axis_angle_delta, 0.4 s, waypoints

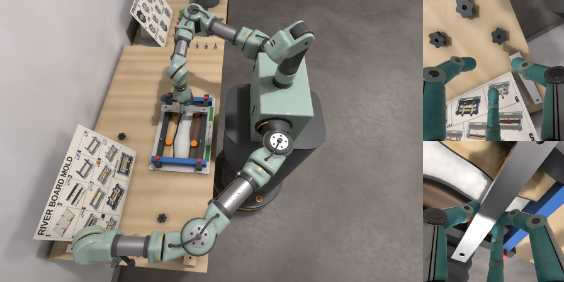R 416 -93 98, -1 3 -100, -1 -100 -3, 19, tips 0 -29 146, 5 11 141, -5 11 141. L 550 545 148, 0 0 -100, 3 100 0, 56, tips 0 36 147, 31 -18 147, -31 -18 147. Base. Camera 228 521 1002, 4 -43 -90, -100 -7 -1

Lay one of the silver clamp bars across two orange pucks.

right position: 0.0 0.0 -0.8; rotation: 0.87 0.37 -0.33 0.1; gripper: 0.4; thumb: 0.0 3.3 -1.7; index: -2.1 -2.0 -2.2; middle: 2.1 -2.0 -2.1
left gripper: 5.6; thumb: 0.0 0.0 0.0; index: 0.0 0.0 0.0; middle: 0.0 0.0 0.0
base: 0.0 0.0 0.0
